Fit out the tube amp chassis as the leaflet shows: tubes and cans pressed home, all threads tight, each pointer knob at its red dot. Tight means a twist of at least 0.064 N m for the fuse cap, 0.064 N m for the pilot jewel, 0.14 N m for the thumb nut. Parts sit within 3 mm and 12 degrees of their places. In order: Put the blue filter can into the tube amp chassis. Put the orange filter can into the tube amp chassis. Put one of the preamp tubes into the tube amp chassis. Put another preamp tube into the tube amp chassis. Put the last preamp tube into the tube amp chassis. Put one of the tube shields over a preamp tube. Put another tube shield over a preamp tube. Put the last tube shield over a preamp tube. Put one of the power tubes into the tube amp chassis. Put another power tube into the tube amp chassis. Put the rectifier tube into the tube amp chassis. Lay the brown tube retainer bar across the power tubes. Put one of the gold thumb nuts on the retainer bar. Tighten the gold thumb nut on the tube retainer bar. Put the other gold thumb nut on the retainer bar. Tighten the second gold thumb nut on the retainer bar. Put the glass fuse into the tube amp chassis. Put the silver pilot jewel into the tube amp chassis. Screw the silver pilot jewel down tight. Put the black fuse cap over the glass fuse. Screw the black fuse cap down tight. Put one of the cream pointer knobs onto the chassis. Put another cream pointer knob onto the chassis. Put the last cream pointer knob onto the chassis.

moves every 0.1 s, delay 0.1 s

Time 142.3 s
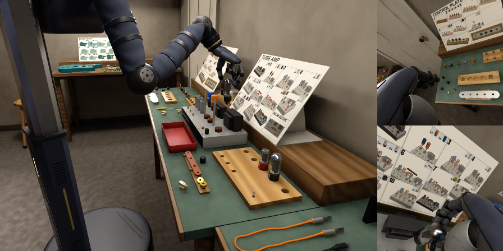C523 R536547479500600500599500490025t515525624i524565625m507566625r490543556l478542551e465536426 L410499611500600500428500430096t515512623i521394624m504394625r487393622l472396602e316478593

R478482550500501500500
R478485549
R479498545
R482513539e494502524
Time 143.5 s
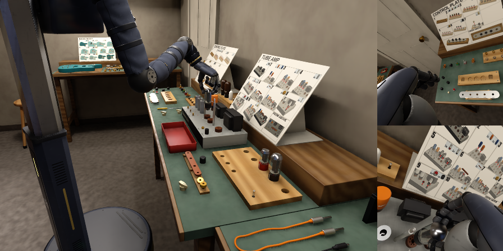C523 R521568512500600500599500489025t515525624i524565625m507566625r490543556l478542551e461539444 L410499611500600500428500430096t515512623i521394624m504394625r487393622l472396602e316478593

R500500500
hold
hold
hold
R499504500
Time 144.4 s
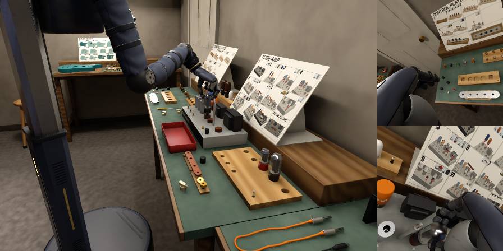C523 R520573512500600500599500489025t515525624i524565625m507566625r490543556l478542551e459540443 L410499611500600500428500430096t515512623i521394624m504394625r487393622l472396602e316478593

R500507500
R500506500
R500505499
hold
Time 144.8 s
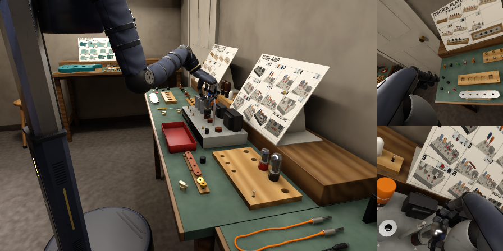C523 R520575512501600500599500489025t515525624i524565625m507566625r490543556l478542551e459540443 L409499611500600500428500430096t515512623i521394624m504394625r487393622l472396602e316478593

hold
R499507499
R499511499
R499514499
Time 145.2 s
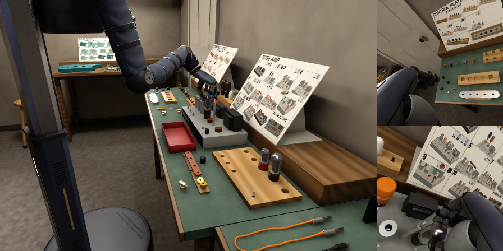C523 R520575512501600500599499489025t515525624i524565625m507566625r490543556l478542551e459540443 L409499611500600500428500430096t515512623i521394624m504394625r487393622l472396602e316478593

R500516499
R500515498
hold
hold
hold
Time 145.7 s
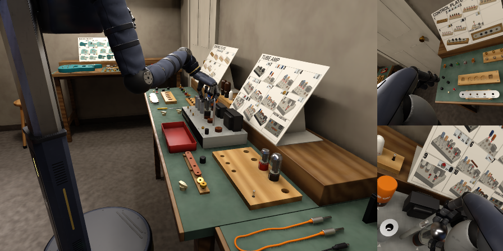C523 R521577512501600501599499489025t515525624i524565625m507566625r490543556l478542551e458540443 L409499611500600500428500430096t515512623i521394624m504394625r487393622l472396602e316478593

R499505499
R500500499t502525492i498488496m499488495
R500500499t501509498i499496499m500495499
Rt500499500i500501500m500501500
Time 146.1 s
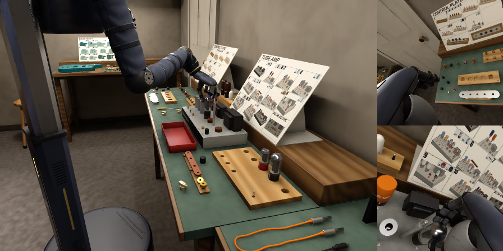C523 R521576512500600500599500489026t515525624i524565625m507566625r490543556l478542551e458540443 L410499611500600500428500430096t515512623i521394624m504394625r487393622l472396602e316478593

Rt500498500i500502500m500502500
Rt500497500i500503500m500503500
Rt500496500i500504500m500503500
Rt500494500i500509500m500508500r500500503l500500503
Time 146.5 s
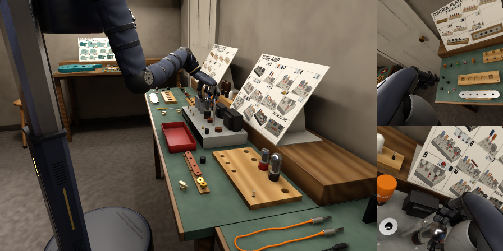C523 R520576512500600500599500489032t515522624i524569626m507570626r490543556l478542551e458540443 L410499611500600500428500430096t515512623i521394624m504394625r487393622l472396602e316478593

Ri500507500m500506500r500499503l500499503
Rt500498500r500498507l501498506
Rr500499503l500499504
R500498500l500500503
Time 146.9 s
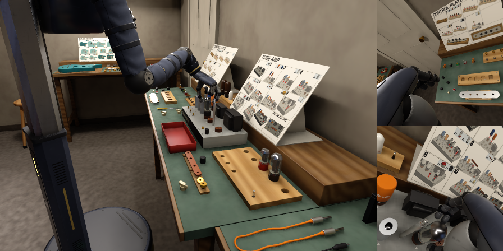C523 R520577512500600500599500489043t515518624i524576626m507576626r490541561l479540556e458540443 L410499611500600500428500430096t515512623i521394624m504394625r487393622l472396602e316478593

R500490500m499500500r500500502l500500502
R501481501r499500503
R501478500r500500502
R500480500r500500502l500500501
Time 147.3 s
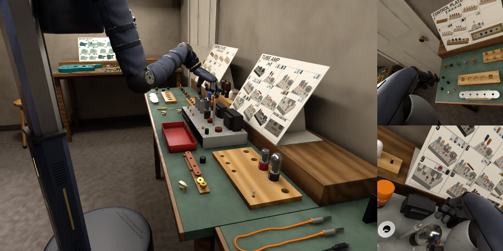C523 R521571512500600500599500489043t515518624i524576626m506576626r490541564l478540558e459540443 L410499611500600500428500430096t515512623i521394624m504394625r487393622l472396602e316478593

R499487500
hold
Rr500499501l501499501
Rr500499501
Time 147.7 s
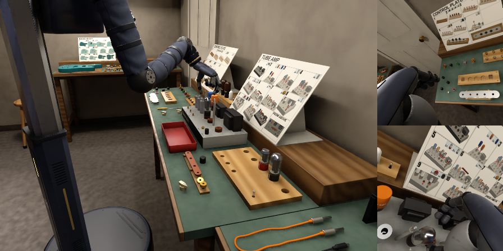C523 R520567512500600500599500489043t515518624i524576626m506576626r490540565l479539560e460539444 L410499611500600500428500430096t515512623i521394624m504394625r487393622l472396602e316478593

R501499499
R502489495500499500500
R504480489500497500500e509497490
R510485475500494500500e510496474
R517496460500491500500e508494457
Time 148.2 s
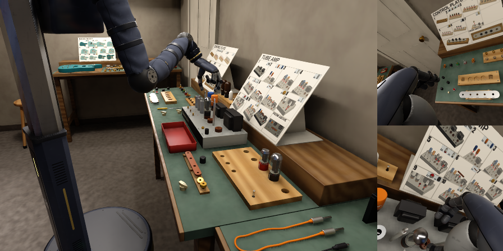C523 R522561509500600500600500492043t515518624i524576626m506576626r490540566l479539560e462539443 L410499611500600500428500430096t515512623i521394624m504394625r487393622l472396602e316478593

R519503452500489501500
R520506450500488500500
R520507450500488500500
R519507451500489500500
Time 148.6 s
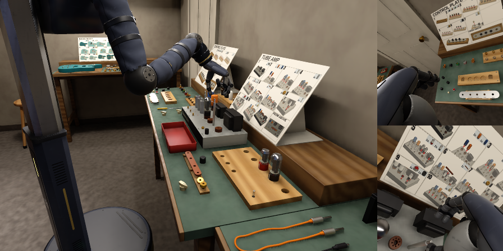C523 R530563488500600500600500508043t515518624i524576626m506576626r490540566l479539560e464535422 L410499611500600500428500430096t515512623i521394624m504394625r487393622l472396602e316478593

R519507452500489500500
R519507451500489500500
R520508450500489500500
R520508451500488500500t500499501m500501500
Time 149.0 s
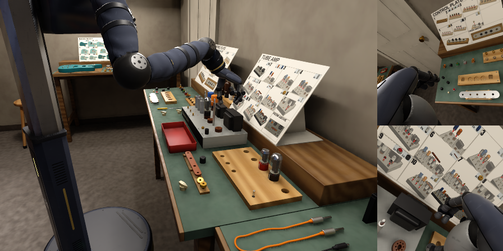C523 R538566468500600500597500525043t515518624i524576626m506576626r490540566l479539560e464526401 L410499611500600500428500430096t515512623i521394624m504394625r487393622l472396602e316478593

R520508451500488500500e503466463
R520507452501489500500t500499500
R520507452501489500500
R520507452500489500500i500501500
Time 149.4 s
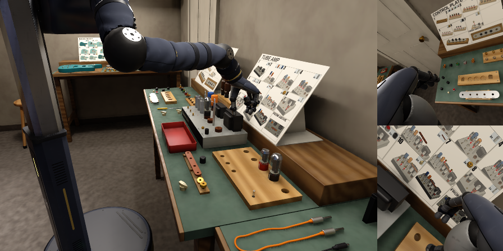C523 R547569447500600500591500542045t515517625i524576626m506577626r490540566l479539560e465512386 L410499611500600500428500430096t515512623i521394624m504394625r487393622l472396602e316478593

R520507452500488500500
R520507453500488500500
R520507452500489500500
R520507451500489500500e507498503
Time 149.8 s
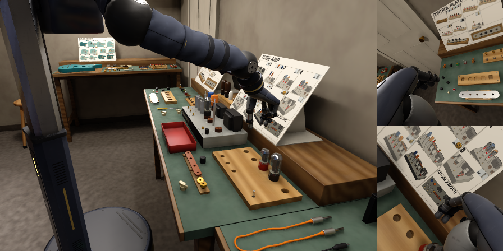C523 R556572426499600500582501557045t515517624i524577626m506577626r490540566l479539560e470497378 L410499611500600500428500430096t515512623i521394624m504394625r487393622l472396602e316478593

R520507451500489500500
R518508456500489500500
R512512471500492499500
R506517485500496499500
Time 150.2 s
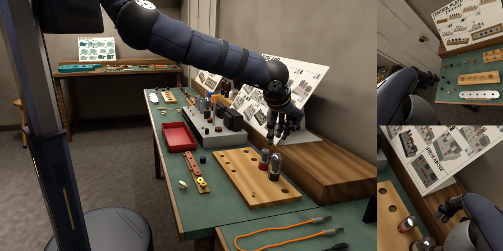C523 R564575407500600500573500569045t515517624i524577626m506577626r490540566l479539560e475499382 L410499611500600500428500430096t515512623i521394624m504394625r487393622l472396602e316478593

R502513495499498500500
R500504499
hold
hold
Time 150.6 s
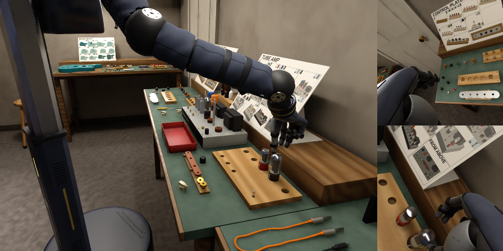C523 R565580405500600500571500571045t515517624i524577626m506577626r490540566l479539560e477503386 L410499611500600500428500430096t515512623i521394624m504394625r487393622l472396602e316478593

R498509498
R498519497
R498523498500501500500
R500520499
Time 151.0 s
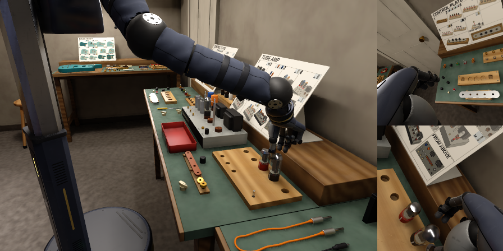C523 R565585404500600500571500570045t515517624i524577626m506577626r490540566l479539560e477505388 L410499611500600500428500430096t515512623i521394624m504394625r487393622l472396602e316478593

R500513500
hold
hold
Rt500504500i500495500m500495500
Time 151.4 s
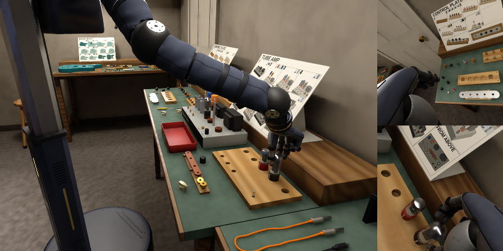C523 R565589404500600500571500570045t515517624i524577626m506577626r490540566l479539560e478508391 L410499611500600500428500430096t515512623i521394624m504394625r487393622l472396602e316478593

Rt500505500m500494500
Rt500505500i500494500m500494500
Rt500504500i500494500m500494500
Rt500504500i500494500m500494500
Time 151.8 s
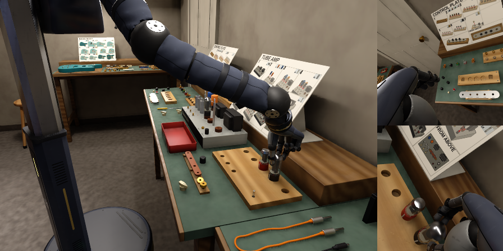C523 R565589404500600500571500570035t515521624i524571626m506571626r490540566l479539560e478508391 L410499611500600500428500430096t515512623i521394624m504394625r487393622l472396602e316478593

Rt500504500i500494500m500494500
Rt500504500i500494500m500494500
Rt500506499i499496499m500497499
Rt501519495i498491497m500492496r500501498l500500498
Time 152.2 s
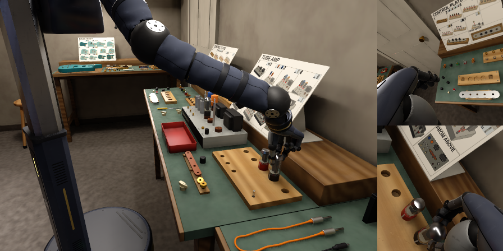C523 R565589404500600500572500570028t515523625i524566626m506565626r490540566l479539560e478508391 L410499611500600500428500430096t515512623i521394624m504394625r487393622l472396602e316478593

Rt503532489i498486495m500487493r500500497
Rt504534487i498484494m500485493l501500497
Rt504534487i498482494m499483493r500500497
Rr500500497l501501497
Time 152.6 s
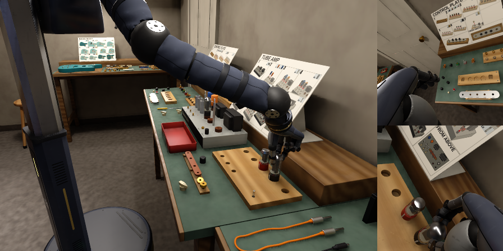C523 R565589404500600500571500570025t515525624i524565625m507565625r490540563l479539557e478508391 L410499611500600500428500430096t515512623i521394624m504394625r487393622l472396602e316478593

Rr500500497
Rr500500497l500500498
R500499500r500500497l500500498
R500495500
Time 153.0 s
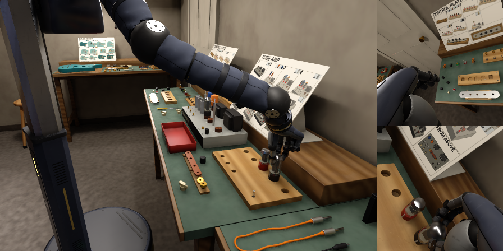C523 R565589404500600500572500570024t515526624i525565625m505565625r491540560l479539554e478508391 L410499611500600500428500430096t515512623i521394624m504394625r487393622l472396602e316478593

R500491499r500501498l500501498
R500489499
R500489500
R500488500r499501499l500501499
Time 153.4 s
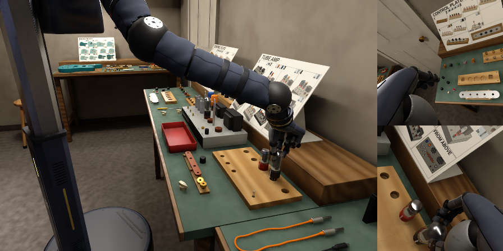C523 R565586403500600500572500570024t515526624i525565625m505565625r491541557l479540552e478507389 L410499611500600500428500430096t515512623i521394624m504394625r487393622l472396602e316478593

R500487500
R500491500
Rr500501499l500501499
hold
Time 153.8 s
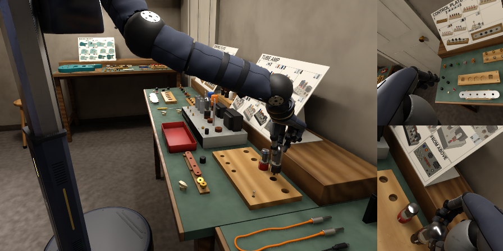C523 R565582403500600500572500570024t515526624i525565625m505565625r490542557l478541552e477504386 L410499611500600500428500430096t515512623i521394624m504394625r487393622l472396602e316478593

hold
R499486501
R498471504e494480483
R494460513e491472477
R488457525e489472477
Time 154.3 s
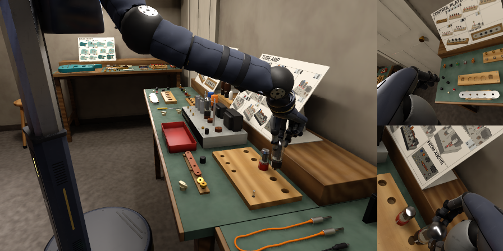C523 R565576404500600500572500570024t515526624i525565625m505565625r490542556l478542551e475500383 L410499611500600500428500430096t515512623i521394624m504394625r487393622l472396602e316478593

R483465537e489477482
R481476546e493481488
R480483550e498486493
R479486551e502488496
